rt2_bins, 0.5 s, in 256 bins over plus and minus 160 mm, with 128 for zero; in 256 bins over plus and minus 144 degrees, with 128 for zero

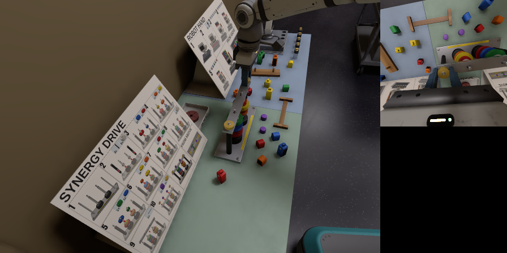R 546 -447 155, 0 0 -100, 35 94 0, 27. Camera 621 206 638, 15 -66 -73, -99 -9 -12

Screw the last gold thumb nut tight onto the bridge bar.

0 128 128 128 128 128 128 169
